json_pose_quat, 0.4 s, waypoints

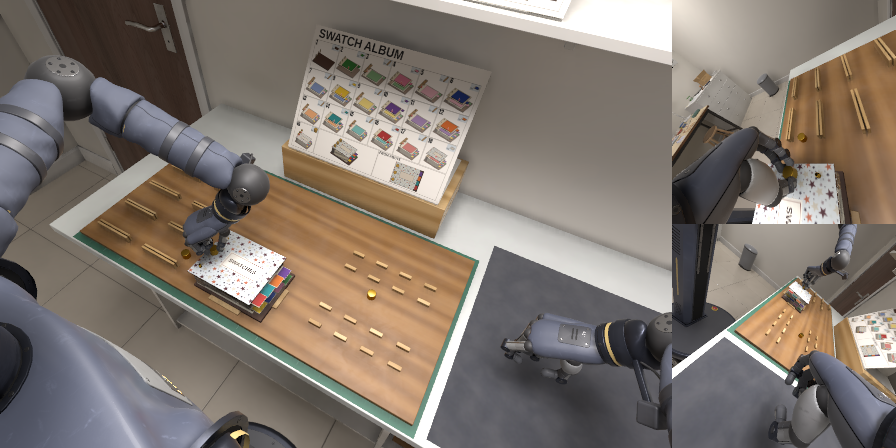R 466 -434 115, 0 0 -100, 0 100 0, 17, tips 17 24 107, 17 69 107, 6 43 74, -10 40 66, -21 39 60. L 405 210 91, -1 -1 -100, 51 -86 0, 11, tips 16 -33 124, 24 -60 125, 6 -59 125, -10 -43 56, -22 -42 51. Base. Camera 92 -241 748, 58 29 -76, 48 -87 3
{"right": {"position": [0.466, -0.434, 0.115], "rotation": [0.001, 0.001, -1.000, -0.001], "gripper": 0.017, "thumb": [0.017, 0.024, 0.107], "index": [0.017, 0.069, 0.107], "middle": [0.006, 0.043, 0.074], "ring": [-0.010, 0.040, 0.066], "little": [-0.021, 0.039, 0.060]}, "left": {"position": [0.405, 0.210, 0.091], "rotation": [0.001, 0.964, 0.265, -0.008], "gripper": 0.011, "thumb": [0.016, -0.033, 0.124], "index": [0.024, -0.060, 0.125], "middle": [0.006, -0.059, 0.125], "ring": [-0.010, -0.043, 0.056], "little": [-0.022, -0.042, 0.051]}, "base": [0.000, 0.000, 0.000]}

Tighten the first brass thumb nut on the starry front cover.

{"right": {"position": [0.465, -0.434, 0.115], "thumb": [0.017, 0.023, 0.107], "ring": [-0.010, 0.040, 0.065], "little": [-0.021, 0.039, 0.059]}, "left": {"position": [0.405, 0.211, 0.091], "rotation": [0.002, 0.967, 0.256, -0.003], "gripper": 0.000, "thumb": [0.014, -0.045, 0.121], "index": [0.023, -0.054, 0.123], "middle": [0.006, -0.055, 0.123], "ring": [-0.011, -0.042, 0.056]}}
